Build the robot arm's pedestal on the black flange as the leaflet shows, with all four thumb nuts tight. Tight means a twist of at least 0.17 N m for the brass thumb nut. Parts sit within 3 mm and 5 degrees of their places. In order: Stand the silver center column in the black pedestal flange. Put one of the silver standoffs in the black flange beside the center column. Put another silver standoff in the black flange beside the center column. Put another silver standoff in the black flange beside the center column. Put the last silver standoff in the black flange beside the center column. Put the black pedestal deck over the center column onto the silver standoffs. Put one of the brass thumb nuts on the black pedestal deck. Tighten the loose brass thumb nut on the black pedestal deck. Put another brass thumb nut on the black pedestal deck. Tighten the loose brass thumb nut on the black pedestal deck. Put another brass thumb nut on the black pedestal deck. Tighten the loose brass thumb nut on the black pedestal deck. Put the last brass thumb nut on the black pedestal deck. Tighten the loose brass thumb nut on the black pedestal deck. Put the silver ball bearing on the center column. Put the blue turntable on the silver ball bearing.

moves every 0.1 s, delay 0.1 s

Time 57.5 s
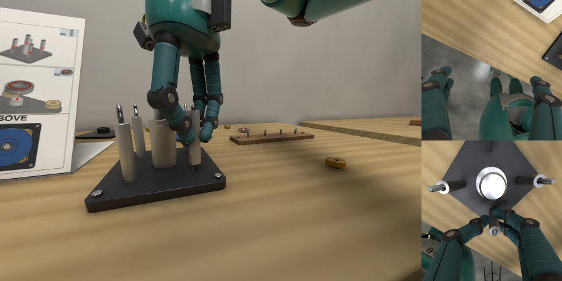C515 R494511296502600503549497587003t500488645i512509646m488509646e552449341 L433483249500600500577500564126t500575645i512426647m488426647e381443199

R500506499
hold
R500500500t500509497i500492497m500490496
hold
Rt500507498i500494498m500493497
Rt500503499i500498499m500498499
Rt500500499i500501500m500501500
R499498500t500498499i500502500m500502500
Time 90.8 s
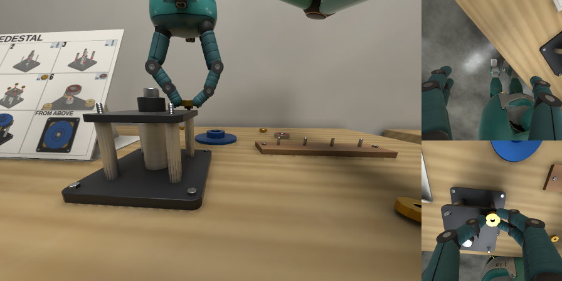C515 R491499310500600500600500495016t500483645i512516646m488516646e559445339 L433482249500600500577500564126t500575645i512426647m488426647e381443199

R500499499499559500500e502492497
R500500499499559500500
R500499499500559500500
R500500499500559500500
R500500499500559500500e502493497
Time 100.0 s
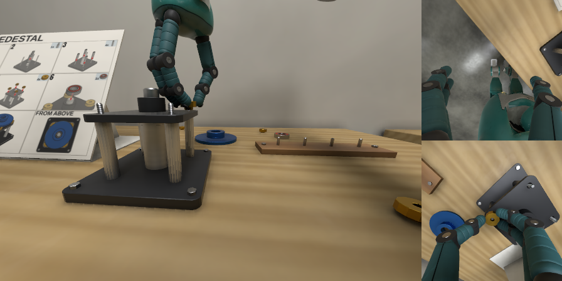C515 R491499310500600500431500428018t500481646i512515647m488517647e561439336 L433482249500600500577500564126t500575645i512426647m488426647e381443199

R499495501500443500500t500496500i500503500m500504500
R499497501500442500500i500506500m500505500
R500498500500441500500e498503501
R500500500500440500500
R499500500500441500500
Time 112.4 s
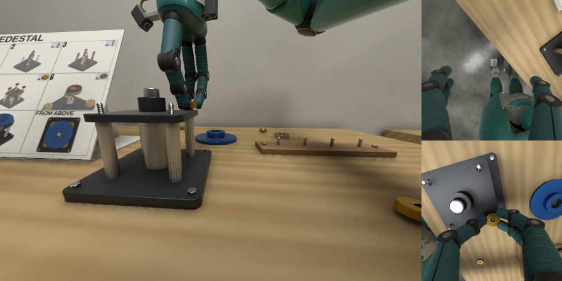C515 R491500310500600500537500593015t500483645i512515646m488516646e557453341 L433482249500600500577500564126t500575645i512426647m488426647e381443199

R500500500500556500500e502493498
R501499500500555500500
R501499500500555500500
R501500500500555500500e501492497
R501500500500555500500
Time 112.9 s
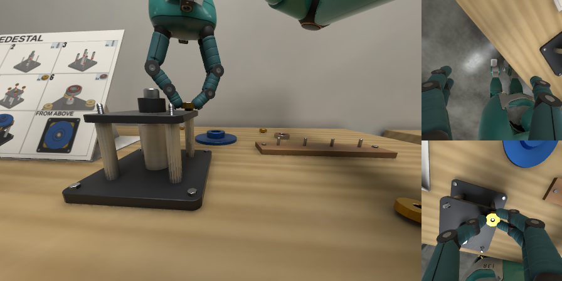C515 R491500310500600500599500514015t500483645i512515646m488516646e558451340 L433483249500600500577500564126t500575645i512426647m488426647e381443199

R501499499500556500500
R501499499500552500500
R501500499500545500500e502494498
R500500499500537500500
R500499499499531500500
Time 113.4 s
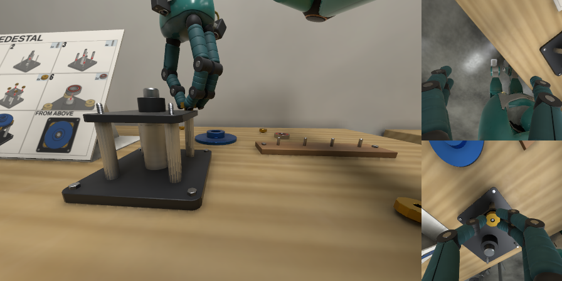C515 R491500310500600500570500429015t500483645i512515646m488516646e559447339 L433482249500600500577500564126t500575645i512426647m488426647e381443199

R500499499499522500500
hold
hold
R500500499500501500500
hold
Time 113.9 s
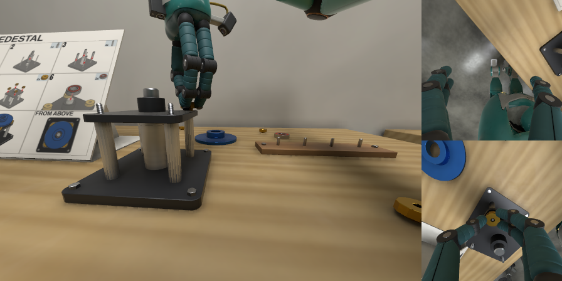C515 R491500310500600500550500414015t500483645i512514646m488516646e560446339 L433482249500600500577500564126t500575645i512426647m488426647e381443199

hold
R500499499500515500500
R500499499500527500500
R500500499500520500500
Rt500522490i500487494m500479491
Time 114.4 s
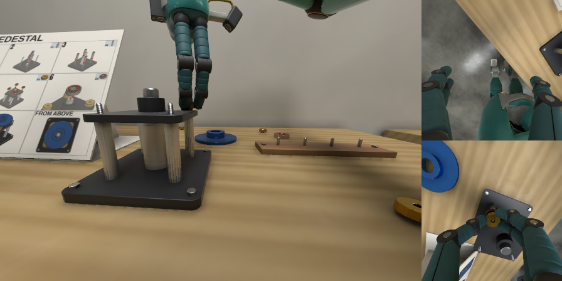C515 R491500311500600500528499404014t500483645i512512645m488517646e560446339 L433482249500600500577500564126t500575645i512426647m488426647e381443199

hold
hold
R498498499t500511496i500494498m500489497
R498496499t500500499i500500501m500499500
R498489499500498501500t500499500i500502500m500501500
R497481501500495501500t500498500i500502500m500503500e500491497
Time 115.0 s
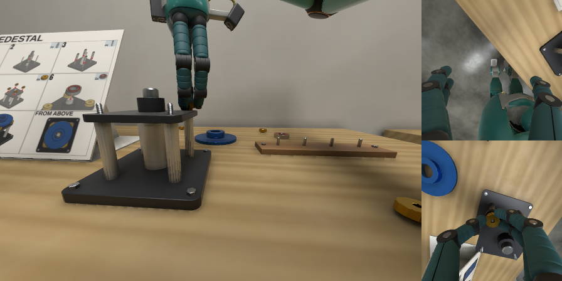C515 R491500310501600499526499403016t500482645i512513646m488518647e560446339 L433482249500600500577500564126t500575645i512426647m488426647e381443199

R496481510500486500500t500496500i500505499m500504500
R494486522500477500500t500493500i500510500m500507500
R491495538500470500500i500510501
R487502551501466500500t500496501
R486509554501464500500
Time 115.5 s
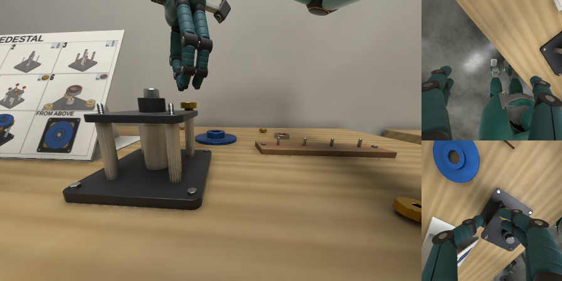C515 R489492320500600499555499417029t500476645i512521646m488524647e560445339 L433482249500600500577500564126t500575645i512426647m488426647e381443199

R486512555501461500500t500498500i500502500e491510504
R486515555501459500500t500499500
R486516556501459501500
R485518556501459501500
R485518556501458500500
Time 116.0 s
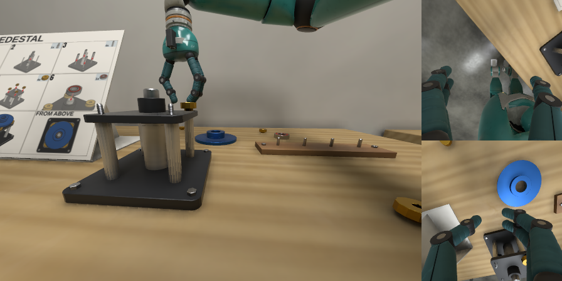C515 R481499350500600499597499475034t500474646i512525646m488525647e554452341 L433482249500600500577500564126t500575645i512426647m488426647e381443199

R485519556501459500500
R486519555501461501500
R487518552501463501500
R488515545502465501500
R491511533502469501500
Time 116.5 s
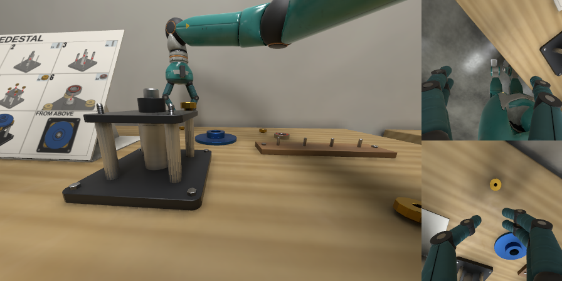C515 R474509380500600498588501547034t500474646i512525646m488525647e537460342 L433482249500600500577500564126t500575645i512426647m488426647e381443199

R494506521501474500500
R497502510501484500500
hold
hold
hold
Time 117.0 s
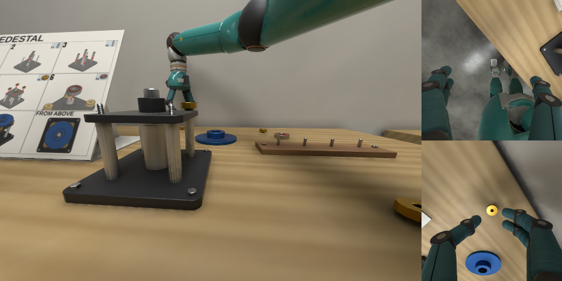C515 R472512390500600499564500577034t500474646i512525646m488525647e526462340 L433482249500600500577500564126t500575645i512426647m488426647e381443199

R499514499
R500526497
R500526498
R500519500
R500510499
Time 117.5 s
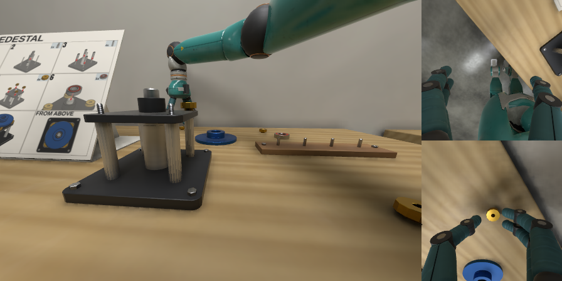C515 R472520390500600500565500576034t500474646i512525646m488525647e528466341 L433482249500600500577500564126t500575645i512426647m488426647e381443199

R500503500
hold
hold
Rt500504500i500496500m500496500
Rt500505500i500495500m500495500
Rt500505500m500495500
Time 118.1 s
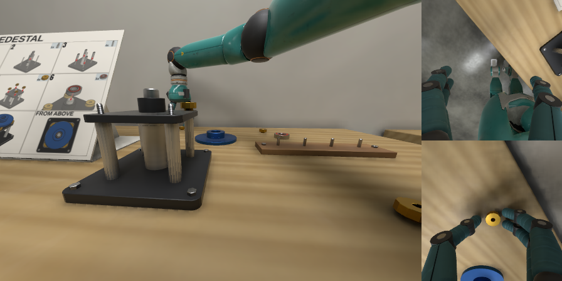C515 R472523390500600500565500576033t500474646i512524646m488525647e529467341 L433482249500600500577500564126t500575645i512426647m488426647e381443199

Rt500505500i500495500m500495500
Rt500505500i500495500m500495500
Rt500505500m500495500
Rt500505500i500495500m500495500
Rt500503499i500498499m500497499
